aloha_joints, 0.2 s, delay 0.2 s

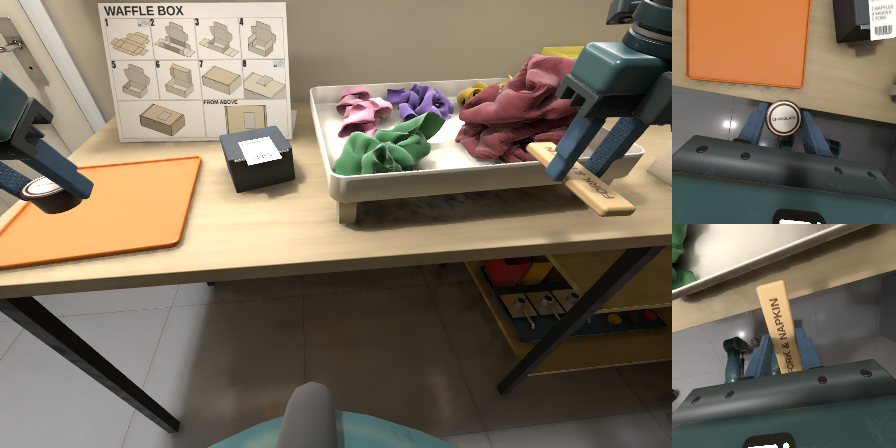R joints 114 65 -81 113 -73 110 -129, 385 -298 165, 11 0 -99, -1 -100 0, 33. L joints 95 66 -57 126 -86 107 -122, 387 270 165, 40 0 -92, -1 -100 0, 46. Torso joints 256. Base. Head -4 42. Camera 113 -6 341, 74 -5 -67, -7 -100 0
[1.665, 1.153, -0.993, 2.206, -1.502, 1.873, -2.123, 0.42, 1.982, 1.140, -1.408, 1.964, -1.273, 1.923, -2.247, 0.30, 0.256, 0.000, 0.000, 0.000, -0.071, 0.732]

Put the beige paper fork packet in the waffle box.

[1.665, 1.153, -0.992, 2.206, -1.501, 1.873, -2.123, 0.38, 1.982, 1.141, -1.408, 1.964, -1.273, 1.923, -2.247, 0.26, 0.256, 0.001, -0.065, 0.000, -0.071, 0.732]
